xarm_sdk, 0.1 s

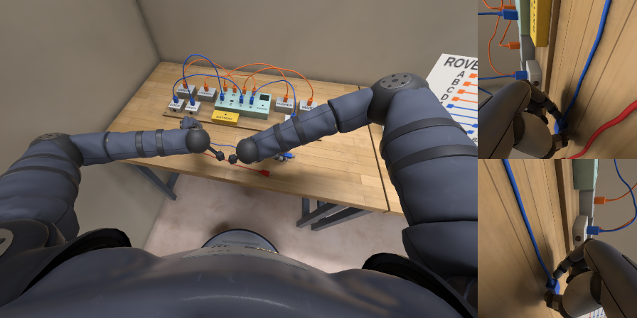R 462 -138 774, -6 -71 -70, 100 -8 0, 9, tips 15 30 124, 15 65 125, 6 43 73, -10 40 66, -22 39 59. L 516 252 773, 12 70 -71, -98 18 0, 7, tips 15 -32 123, 16 -64 124, 6 -44 73, -10 -40 65, -21 -39 58. Base. Camera 118 6 1298, 51 4 -86, 8 -100 0
right.set_servo_cartesian([461.7, -138.2, 773.8, -180.0, 45.5, 85.2])
right.set_gripper_position(84)
right.move_thumb(15.2, 29.7, 123.8)
right.move_index(15.1, 65.1, 124.7)
right.move_middle(6.2, 43.3, 73.4)
right.move_ring(-10.2, 40.0, 65.8)
right.move_little(-21.5, 39.5, 59.3)
left.set_servo_cartesian([516.0, 251.6, 772.7, 179.6, 45.0, -100.6])
left.set_gripper_position(59)
left.move_thumb(15.3, -32.3, 123.3)
left.move_index(15.7, -64.3, 124.5)
left.move_middle(6.4, -43.7, 72.5)
left.move_ring(-10.0, -40.0, 64.7)
left.move_little(-21.1, -38.9, 58.5)
base.move(0.0, 0.0, 0.0)

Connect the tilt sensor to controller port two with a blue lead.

right.set_servo_cartesian([461.1, -138.4, 773.7, -180.0, 45.3, 85.3])
right.set_gripper_position(94)
right.move_thumb(15.2, 27.7, 124.8)
right.move_index(14.5, 65.4, 124.9)
right.move_middle(6.1, 43.3, 74.5)
right.move_ring(-10.3, 40.5, 66.2)
right.move_little(-20.7, 39.3, 59.8)
left.set_servo_cartesian([515.6, 251.6, 772.4, 179.6, 45.0, -100.6])
left.set_gripper_position(52)
left.move_thumb(15.3, -29.3, 124.3)
left.move_index(15.7, -66.2, 125.5)
left.move_middle(6.4, -43.7, 74.5)
left.move_ring(-9.9, -40.0, 65.7)
left.move_little(-21.1, -38.9, 59.5)
base.move(0.1, 0.0, 0.0)
